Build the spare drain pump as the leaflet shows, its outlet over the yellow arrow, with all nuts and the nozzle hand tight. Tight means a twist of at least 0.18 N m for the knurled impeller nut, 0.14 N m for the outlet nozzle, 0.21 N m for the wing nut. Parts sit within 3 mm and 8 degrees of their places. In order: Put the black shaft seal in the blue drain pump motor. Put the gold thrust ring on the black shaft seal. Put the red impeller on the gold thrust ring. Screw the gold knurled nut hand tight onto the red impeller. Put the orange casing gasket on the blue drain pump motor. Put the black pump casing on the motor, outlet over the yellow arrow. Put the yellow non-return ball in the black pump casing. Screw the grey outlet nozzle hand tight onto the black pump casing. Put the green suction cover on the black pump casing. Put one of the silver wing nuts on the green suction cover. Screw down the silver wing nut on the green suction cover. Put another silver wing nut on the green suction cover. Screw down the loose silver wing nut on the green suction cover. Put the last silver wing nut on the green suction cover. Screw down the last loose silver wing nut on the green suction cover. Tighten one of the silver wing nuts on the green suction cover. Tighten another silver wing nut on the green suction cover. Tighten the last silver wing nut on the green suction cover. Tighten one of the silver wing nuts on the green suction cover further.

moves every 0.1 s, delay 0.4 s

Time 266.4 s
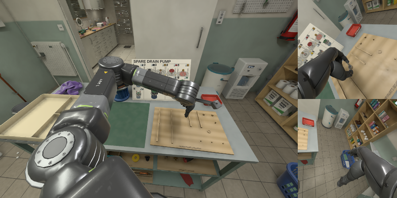C541 R623529229500600500572500569096t515488623i521606624m504606625r487607622l472604602e586505140 L546608342499600500450500414016t515475624i515433625m507455563r490458556l478458551e459550348 E545540

L454486523500488500500
L455486523500488501500
L455485525500488501500
L453485526500488500500
L453485525500489500500
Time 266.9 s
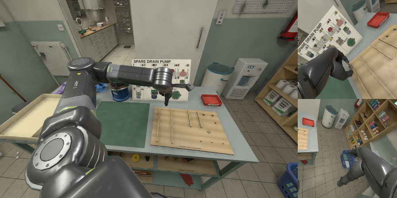C541 R623529229500600500572500569096t515488623i521606624m504606625r487607622l472604602e586505140 L521601357499600500470500405016t515475624i515433625m507455563r490458556l478458551e434550343 E545540

L453485526500488501500
L454484526500488501500
L454484526500488501500
L455485525500488500500
L455485526501488500500
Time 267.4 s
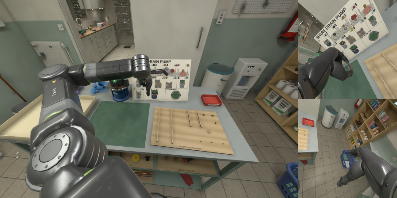C541 R623529229500600500572500569096t515488623i521606624m504606625r487607622l472604602e586505140 L496593370499600500492499400016t515475624i515433625m507455563r490458556l478458551e415552333 E545540

L454485527501488501500
L454486527500488501500
L455486526500489500500
L456487525500489500500
L462490522500490501500e498503498
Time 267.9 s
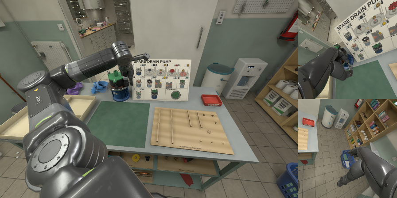C541 R623529229500600500572500569096t515488623i521606624m504606625r487607622l472604602e587505140 L471585384499600499514499401016t515475624i515433625m507455563r490458556l478458551e405555325 E545540

Re500501501 L475502514501493501500e498505498
L489513506
L498510501
hold
hold
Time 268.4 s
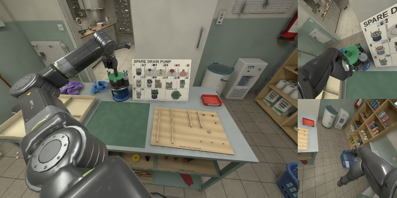C541 R623528229500600500572500569096t515488623i521606624m504606625r487607622l472604602e587505140 L447578398500600498534499406016t515475624i515433625m507455563r490458556l478458551e402555322 E545540

hold
hold
L502500500
L504500500
L504499500
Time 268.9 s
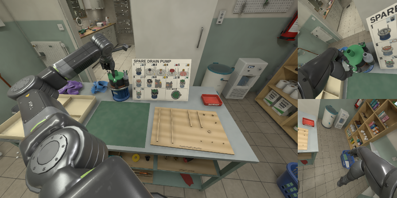C541 R623528229500600500572500569096t515488623i521606624m504606625r487607622l472604602e587505140 L443582399499600499536500407016t515475624i515433625m507455563r490458556l478458551e401556320 E545540

hold
hold
hold
L501502500501500501500
L501504500
L501503500501500501500
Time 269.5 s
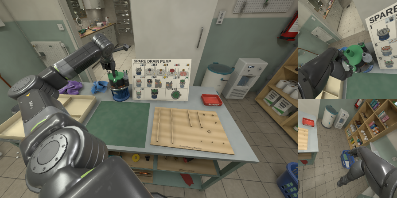C541 R623528229500600500572500569096t515488623i521606624m504606625r487607622l472604602e587505140 L444582399499600499536500407016t515475624i515433625m507455563r490458556l478458551e401556321 E545540

L501501500
hold
hold
L501499500
hold
hold
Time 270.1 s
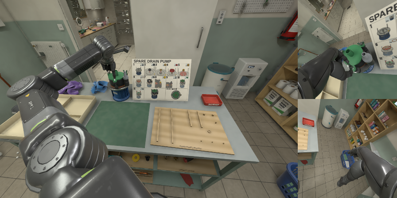C541 R623528229500600500572500569096t515488623i521606624m504606625r487607622l472604602e587505140 L444583400498600501536502407016t515475624i515433625m507455563r490458556l478458551e401556320 E545540

L500500500
L499501499
L499503499
L500505499
L501505500
L502505500
L502505500
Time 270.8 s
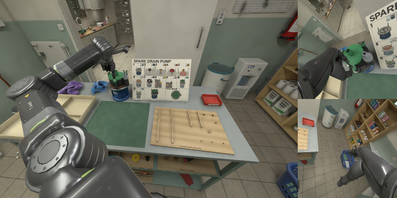C541 R623528229500600500572500569096t515488623i521606624m504606625r487607622l472604602e587505140 L443584399498600501536502407016t515475624i515433625m507455563r490458556l478458551e400556319 E545540

L501505500
L501504500
L501499500
Lt499489498l500500499
hold
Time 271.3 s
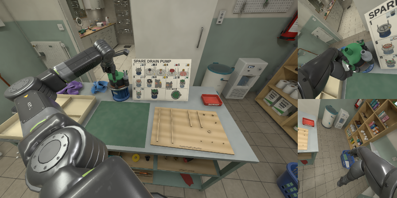C541 R623528229500600500572500569096t515488623i521606624m504606625r487607622l472604602e587505140 L443587399498600501536502407016t515475624i515433625m507455563r490458556l478458551e400556319 E545540

hold
hold
hold
L500500500500516500500
L500500500499532501500
L500499499499539501500
